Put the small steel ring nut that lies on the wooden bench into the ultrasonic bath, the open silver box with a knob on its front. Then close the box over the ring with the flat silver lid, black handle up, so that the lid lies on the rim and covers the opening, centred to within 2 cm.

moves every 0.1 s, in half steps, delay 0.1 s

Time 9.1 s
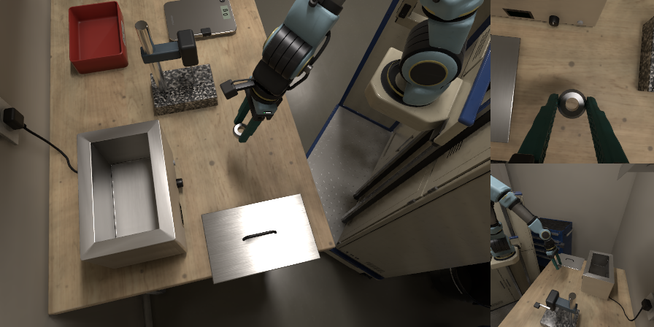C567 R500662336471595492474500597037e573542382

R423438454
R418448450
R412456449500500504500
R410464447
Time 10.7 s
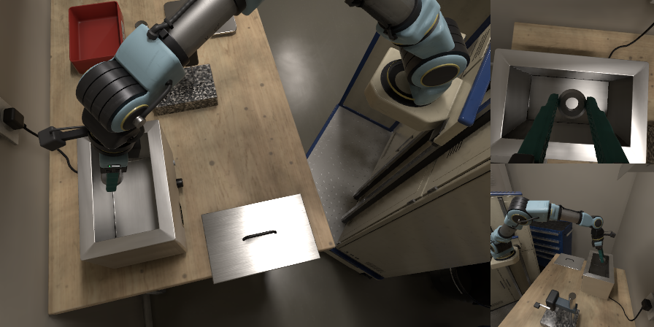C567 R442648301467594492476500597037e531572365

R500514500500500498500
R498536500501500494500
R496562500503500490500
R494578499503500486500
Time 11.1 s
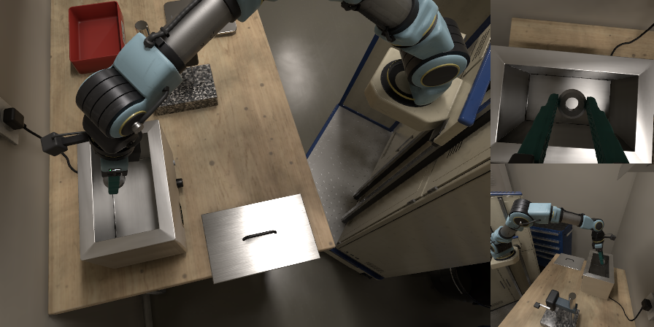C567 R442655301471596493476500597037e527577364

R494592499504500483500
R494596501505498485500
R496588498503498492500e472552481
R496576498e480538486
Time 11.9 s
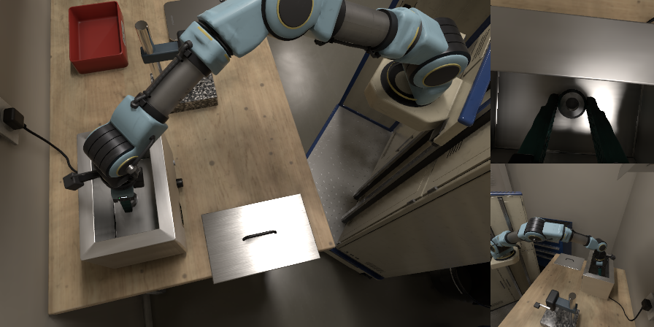C567 R439685301481598496475500597036e517594359

R500508502
hold
hold
R500498500500500500500
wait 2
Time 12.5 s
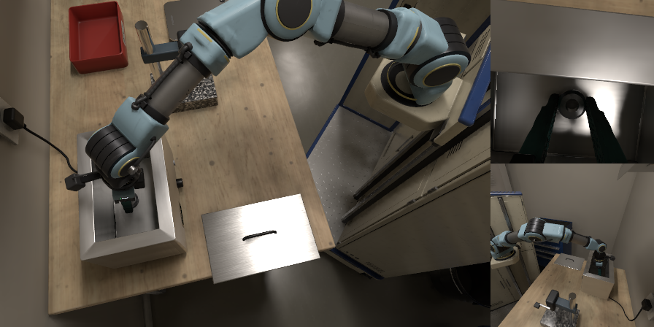C567 R439685301481598495475500597036e517595359

hold
R502498500500500500514
hold
hold
hold
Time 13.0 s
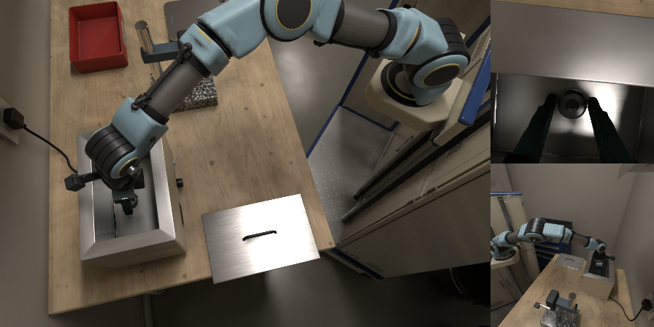C567 R439685301481598495475500597050e517595359

hold
hold
R502482502
R502462504
R506430501
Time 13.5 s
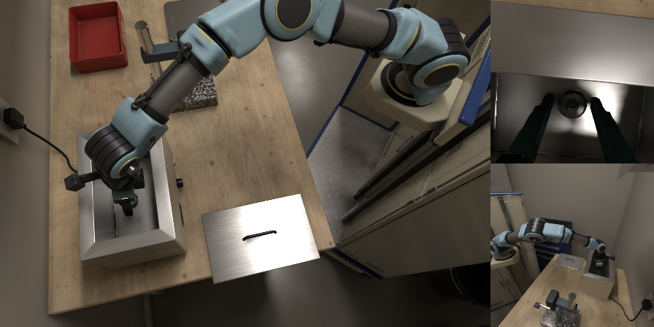C567 R439683301481598495475500597050e518593359

R510408499502500500500
R518392496502500504500
R526392495503500506500
R544400493503500506500
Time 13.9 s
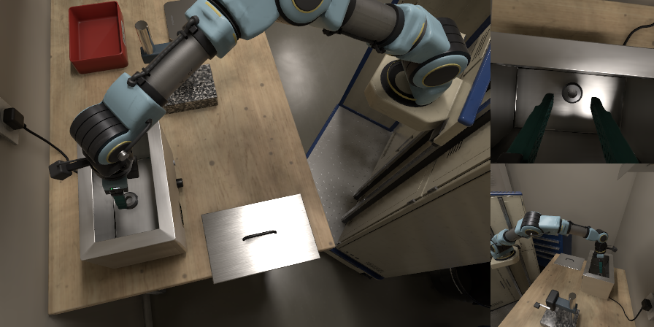C567 R442664300479598496475499597050e524582360

R563416489503500506500
R585440485503502506500
R599464482503500506500
R606484479503500506500
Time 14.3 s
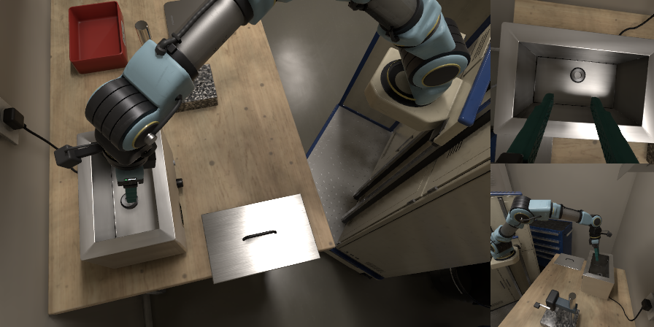C567 R457648298474597498475495597050e537566362

R608496479503500506500
R608508479503500506500
R605520481503500506500
R601534481503500506500
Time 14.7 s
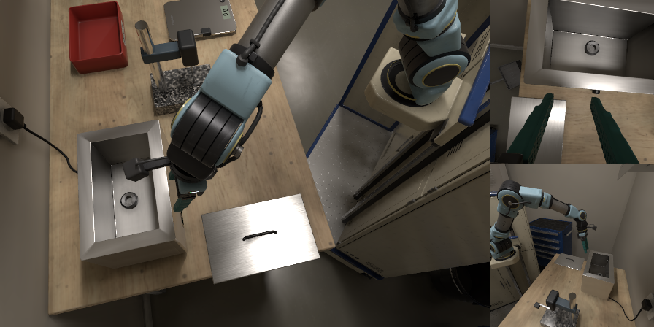C567 R480648293469595500476492597050e551554361

R596546480503500506500
R590558481503500506500
R585566483503498506500
R579574486503498506500
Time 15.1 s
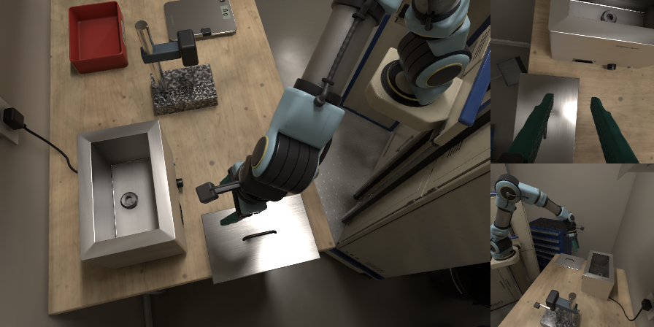C567 R500659289464593502476488596050e558551355

R571578487503500506500
R565580487503500506500
R557576488501500506500
R542558494500500504500
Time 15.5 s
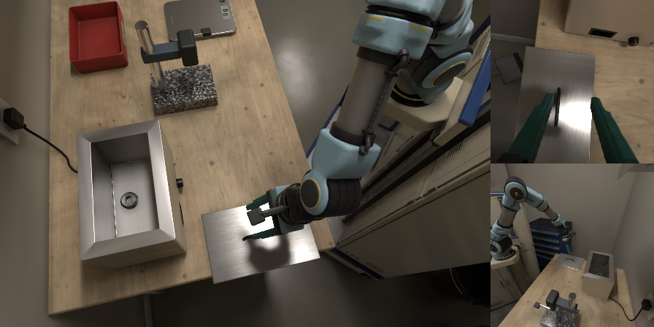C567 R515676287459591504476485596050e558554344

R528538495
R514518499
hold
hold
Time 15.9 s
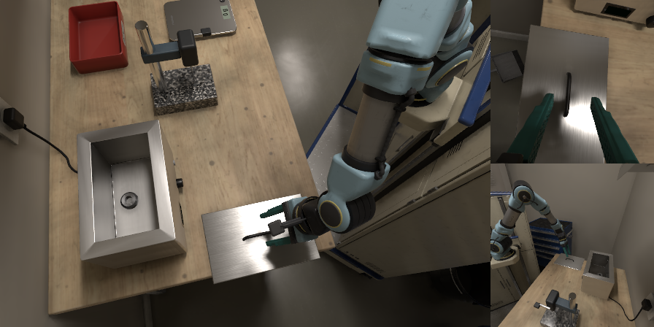C567 R520684286458591504476485596050e558556340

hold
R500516500500500500478
R498534500
R494546501
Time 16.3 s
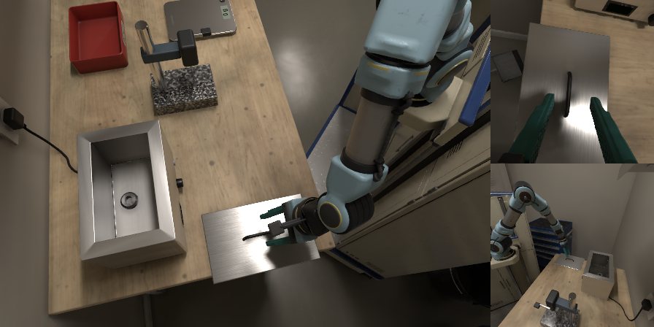C567 R519687286458591504476485596039e556558338

R488548501
R486542501
R488528503
R494514503
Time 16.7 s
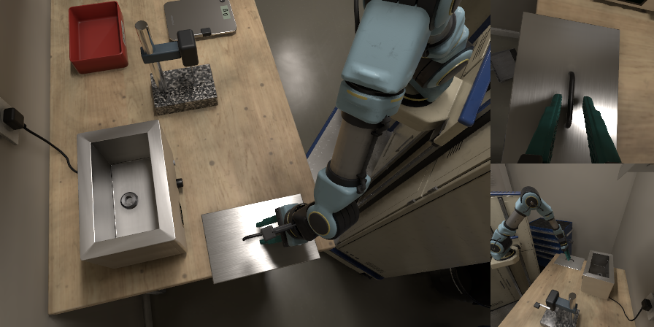C567 R517696286458591504476485596028e552563334

hold
hold
hold
R500498502500500500472
hold
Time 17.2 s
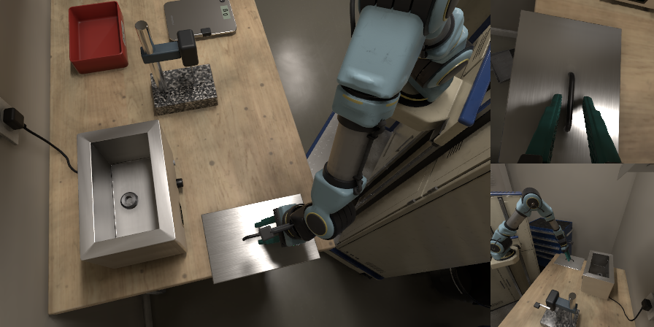C567 R517697286458591504476485596026e551564334

hold
hold
hold
R500498500
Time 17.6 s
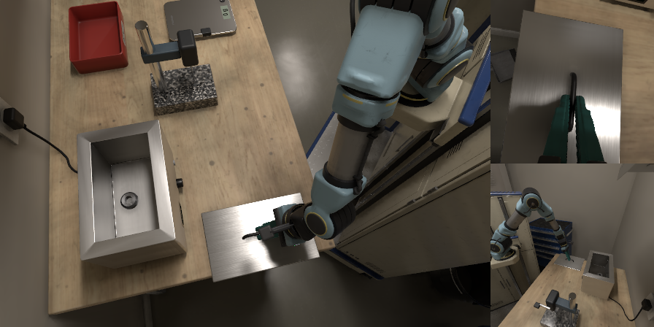C567 R517697286458591504476485596007e551564334

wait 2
R508480501
R514458503
R515430505500496502500
R513410505500488502500
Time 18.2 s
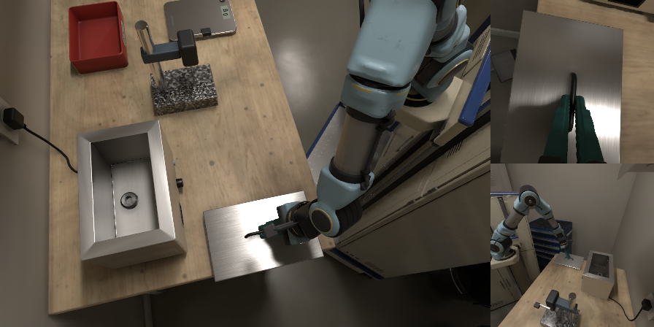C567 R519689286458591503475485596007e556559338

R512398501500478500500
R512398501500470500500
R512400501500464500500
R510400499500462500500
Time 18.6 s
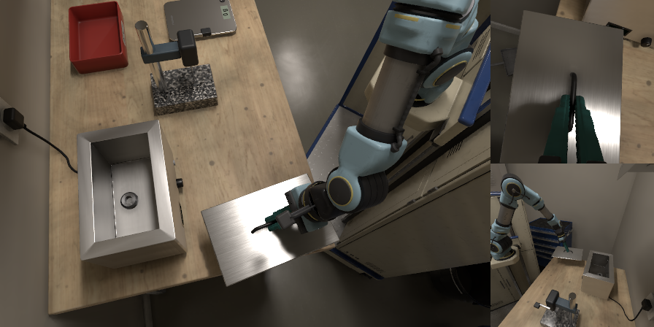C567 R521668286458591494455485588007e568547352

R504398500502464502500
R496400502502464502500
R473412509500464500500
R447428514500464500500
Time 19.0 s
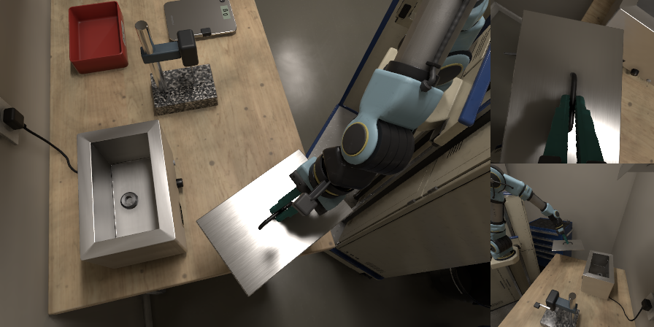C567 R520647287461591484433485573007e580540364

R423454516500464500500
R410476519500464502500
R404492522500464502500
R406498520502462502500e400542559
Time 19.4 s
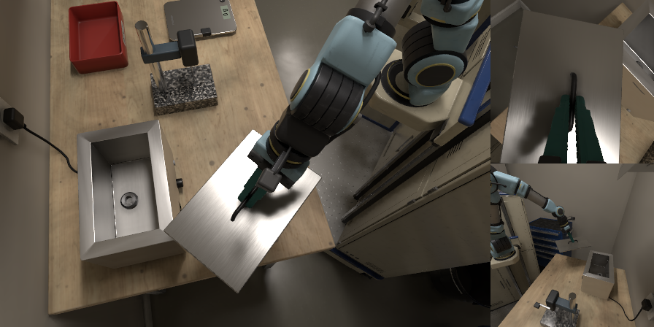C567 R502641290467591473416485552007e570543373

R406502520502462500500e388558568
R406500522500464500500e396566563
R408500520500464500500
R408498520500464502500
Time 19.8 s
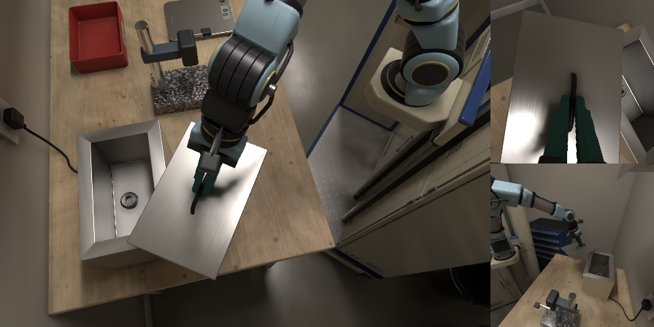C567 R481641294476591466405485527007e547557386

R408502520500464500500
R408502520500464500500
R410508519500464502500
R414514519500466502500
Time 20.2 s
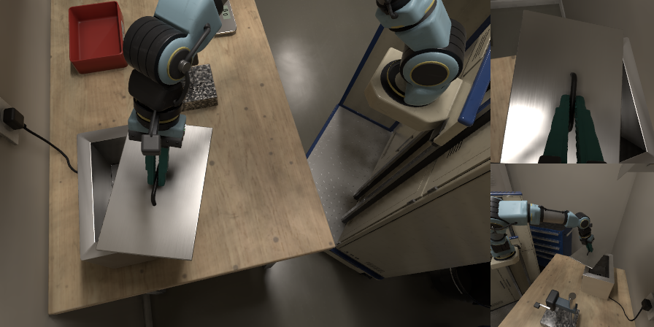C567 R461642299486591460401485500007e529576391

R421522518500468500500
R433528515500472500500
R453526513500478502500
R473518509500486502500
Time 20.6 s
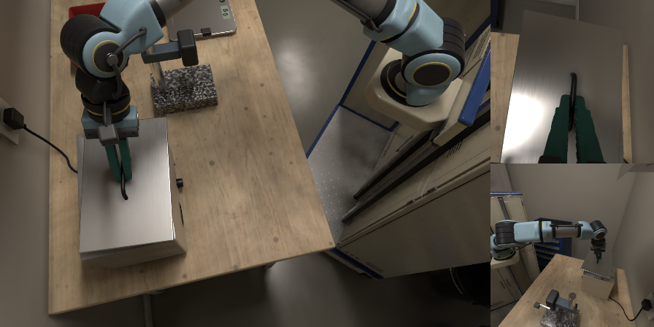C567 R446648302496591458403486479007e518592387

R488506503500494502500
hold
hold
hold
R502498502
